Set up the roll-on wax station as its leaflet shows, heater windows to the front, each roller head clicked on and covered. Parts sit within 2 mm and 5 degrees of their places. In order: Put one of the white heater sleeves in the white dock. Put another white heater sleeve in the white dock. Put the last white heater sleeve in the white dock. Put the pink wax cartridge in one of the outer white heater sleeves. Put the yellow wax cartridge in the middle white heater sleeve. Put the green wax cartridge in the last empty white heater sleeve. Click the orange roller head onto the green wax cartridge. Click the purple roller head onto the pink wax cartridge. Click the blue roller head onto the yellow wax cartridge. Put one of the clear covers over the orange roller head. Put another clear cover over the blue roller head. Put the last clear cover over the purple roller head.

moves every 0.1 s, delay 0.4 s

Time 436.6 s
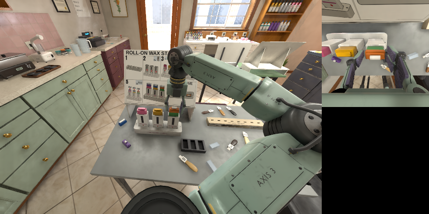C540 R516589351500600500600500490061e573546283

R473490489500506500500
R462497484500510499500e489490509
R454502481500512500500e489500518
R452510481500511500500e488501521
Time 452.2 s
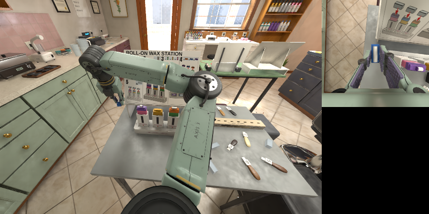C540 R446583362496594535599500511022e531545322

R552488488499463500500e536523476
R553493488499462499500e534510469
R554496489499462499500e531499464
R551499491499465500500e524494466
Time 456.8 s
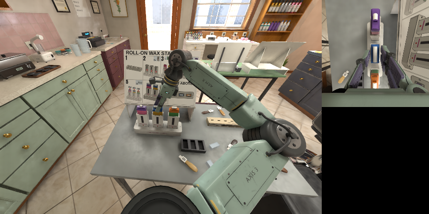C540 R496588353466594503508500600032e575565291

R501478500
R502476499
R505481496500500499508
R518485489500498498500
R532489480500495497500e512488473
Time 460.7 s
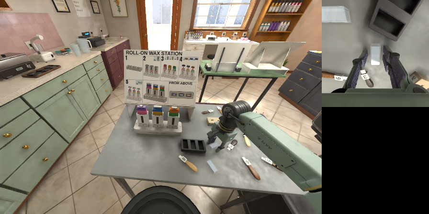C540 R569629323500600500465500594041e588572235

hold
hold
hold
R500497500
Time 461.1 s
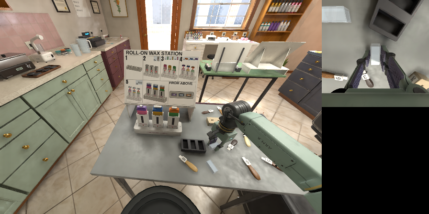C540 R569629323500600500465500594023e588572235

R500487500
R500476500
R499472500
R499475500
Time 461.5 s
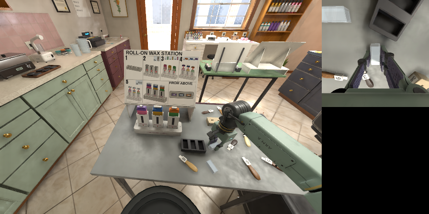C540 R569629323500600500465500594022e588572235

R499485500
hold
hold
hold
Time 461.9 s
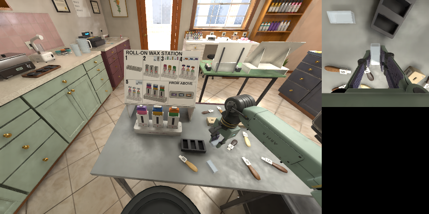C540 R569620323500600500465500594022e588568235

R495490503500503500500
R489478507500505500500
R482467514500507500500
R479463519500509500500
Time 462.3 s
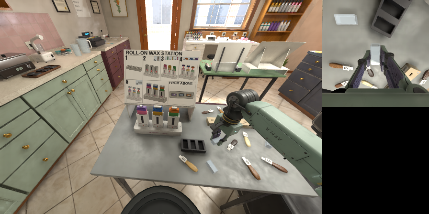C540 R569617323500600500465500594022e588566235

R477461521500511500500
R475462522500511501500
R471464521500511501500
R467466520500511500500
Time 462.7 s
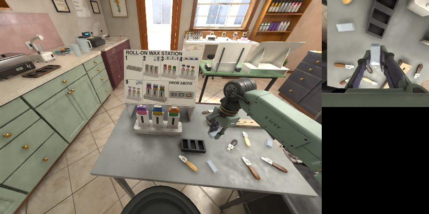C540 R563606327500600500473500596022e587561240

R464467520500511500500
R462469520501511500500e488487535
R462472518501510500500e487491535
R463474517500509500500e483484530
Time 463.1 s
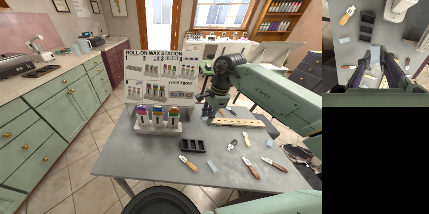C540 R552590336500600500490500600022e583549252

R466479515500506501500
R472484512
R482491508
R489496505
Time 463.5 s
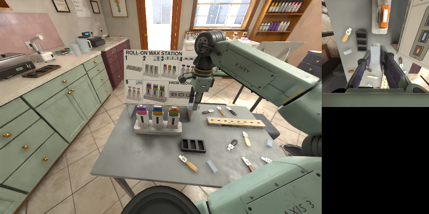C540 R535576345501600500506500600022e577541267

R495499502500500500500
R498500501
hold
hold
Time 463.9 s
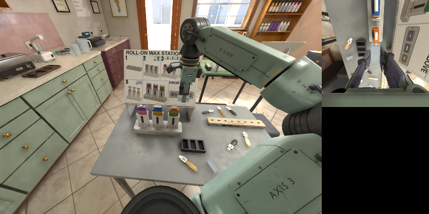C540 R525570349500600500510500600022e571535276

hold
R490505501
R482511502
R481519502e502514514
R485523501e505521515
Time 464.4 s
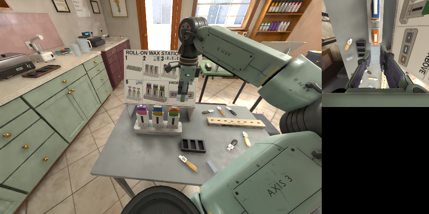C540 R524570350500600500510500600022e570535277

R492521501e505516508
R498515501e504509502
R500511500
R500510500
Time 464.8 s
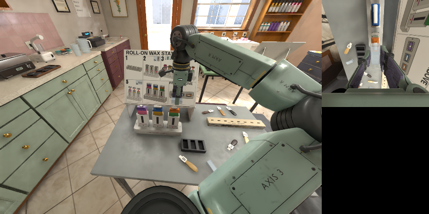C540 R517576350500600500510500600022e570537281

R500510500
R500510500
R500510500
R500511500
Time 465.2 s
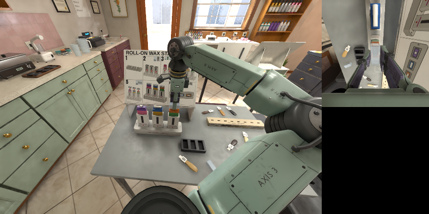C540 R516583351500600500510500600022e572542283

hold
R500507501
hold
hold
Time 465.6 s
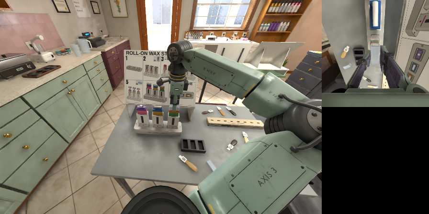C540 R516585351501600500510500600022e572544284

R500504501
R500501501500500500515
R500501501500500500511
hold
R500499500
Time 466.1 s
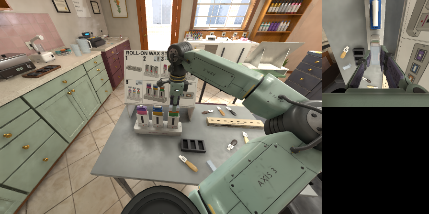C540 R516586351500600500510500600022e572544283

hold
hold
hold
R500490500
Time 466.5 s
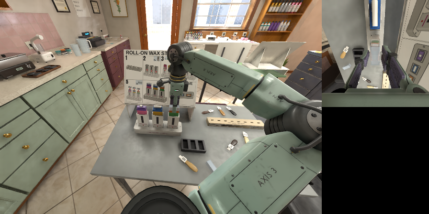C540 R516586351500600500510500600033e572544283

R501481500
R504481499
R511487497500501500536
R525496495500503500500
R539504492500505500500
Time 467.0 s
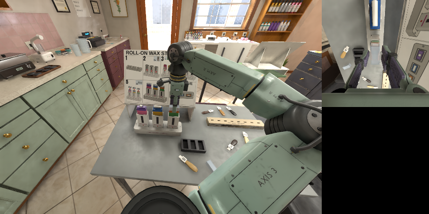C540 R516585351500600500510500600033e572543283

R548508491500507500500
R552508490500507500500
R552508490500507500500
R554509490499507500500
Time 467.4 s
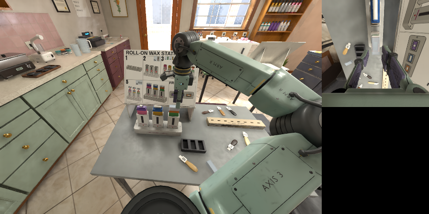C540 R522579350500600500512500599037e573542279

R552510489499507499500
R552510489500507499500
R552510490500507499500
R552510491500508500500e504504480
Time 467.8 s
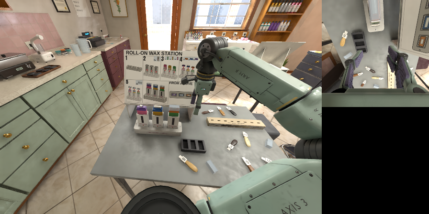C540 R544582345500600501522499598069e580547266

R553511491500508500500e500493479
R554511491500507499500e499493483
R552511490500507499500
R551512490500507499500
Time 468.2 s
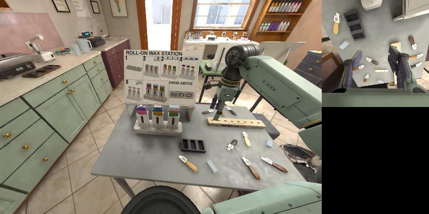C540 R567587341500600500532500595069e584552256

R551513489500507499500
R549515488500507499500
R550516488500507499500
R550517489501507499500
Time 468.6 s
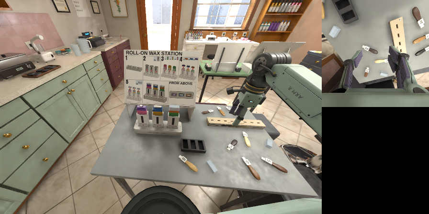C540 R590592337499600500543501590069e585552249

R550518489501507499500
R549520489500507499500
R545520491500507499500
R542520492500506499500
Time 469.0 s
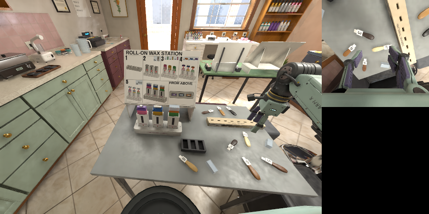C540 R612598331499600500552501585069e586556247

R533517494500504499500
R524514496500503499500
R514511498
R506508499
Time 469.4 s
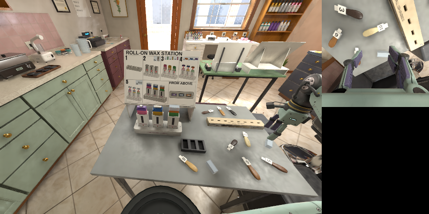C540 R633606326499600500561500579069e587561250

R502504500
hold
R500500501
hold
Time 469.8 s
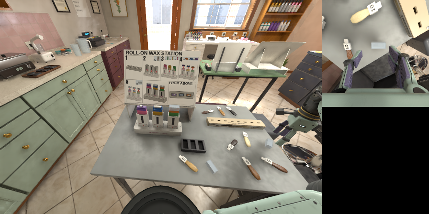C540 R644613324499600500565501576069e587564255

R500502502
R500510506
R499520511
R499527508
R499528502
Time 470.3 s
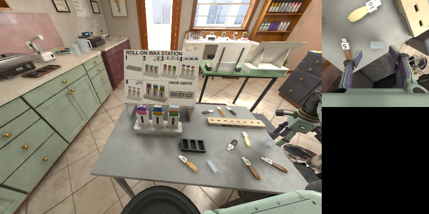C540 R645614324500600500565500576069e587565255

R500522499
R501516500
R500509500
hold
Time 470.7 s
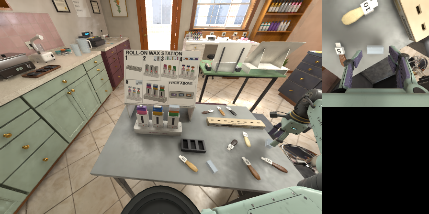C540 R645621327500600500565500576069e588569258

hold
R500499500500500500460
R500500500500500500460
R500500500500499500460
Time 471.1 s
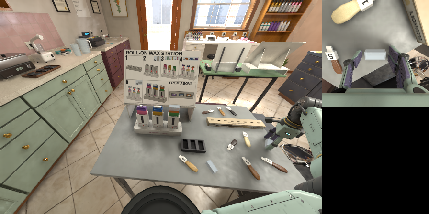C540 R645629327500600500565500576069e588572257

R500500500500500500460
R500500500500500500460
R500500500500500500490
R500500500500500500490
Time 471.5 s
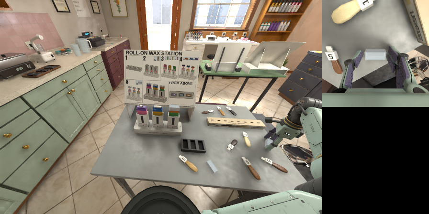C540 R645629327500600500565500576064e588572256

R500500500500500500490
R500498500
R500487501
R499475501
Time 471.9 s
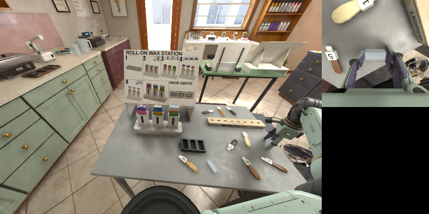C540 R645629327500600500565500576052e588572256

R499471501
R500473500
R501485500
R501495500
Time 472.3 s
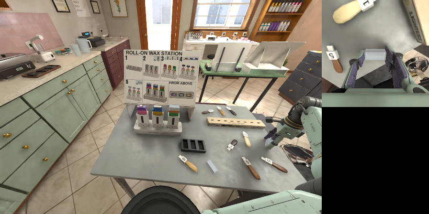C540 R645627327500600500565500576051e588571257

hold
R500500500
R498499500
R487496501500502500500
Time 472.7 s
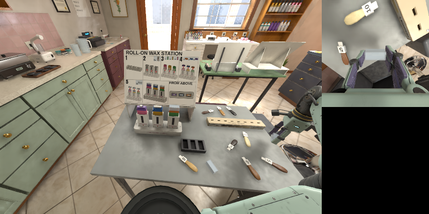C540 R645616327500600500565500576051e587566258

R474492502500504500500
R462487502500507500500
R453483504500509500500
R448481504500510501500
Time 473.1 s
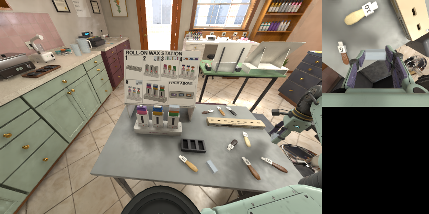C540 R644616327500600500565500576051e587566258

R448480504500510502500
R449480506500510502500
R449480507500511501500
R449479507500511501500
